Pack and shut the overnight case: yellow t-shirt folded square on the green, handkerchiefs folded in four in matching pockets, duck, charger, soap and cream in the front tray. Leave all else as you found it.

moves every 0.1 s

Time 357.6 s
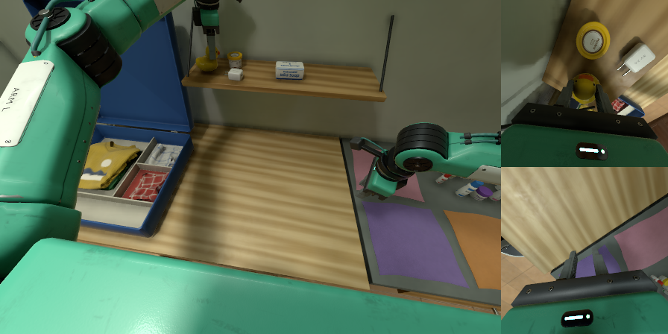C551 R580611322503598517551484584029e655538262 L467559425490599511521513403042e423526342 E509552

L499499498500500500497
L499499498500500500497
L499499498500500500497
L499499499500500500497
L499499499501500500497
L499499498501500500497
hold
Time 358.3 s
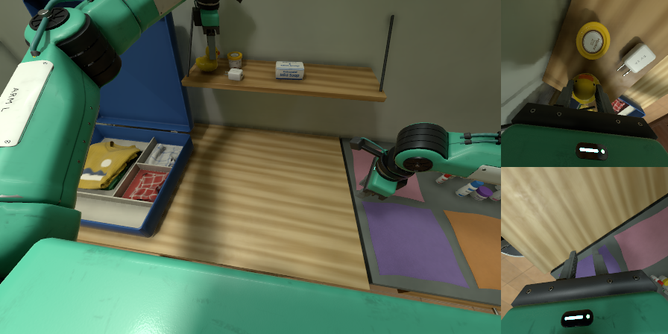C551 R580611322503598517551484584029e655538262 L467559425490599512521514403042e423526342 E509552

hold
L499492497500500499497
L499485495500500500497
L498481493500500500497
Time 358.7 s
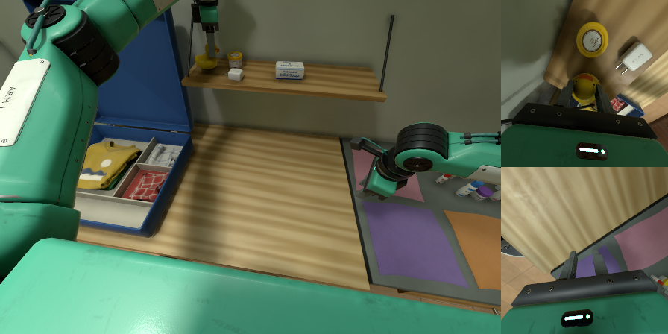C551 R580611322503598517551484584029e655538262 L467556424491599512521514403042e423525341 E509552

L498482492500500500497
L496485488500500500497
L495489482e486494496
L493491473e476495494
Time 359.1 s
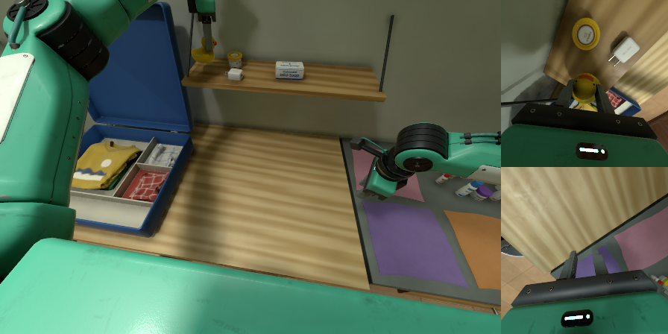C551 R580611322502598517551484584029e655538262 L465550420490599512521514403042e419522339 E509552

L491491466e470498492
L489492461e467497489
L488494459e467491486
L488497462e470493486
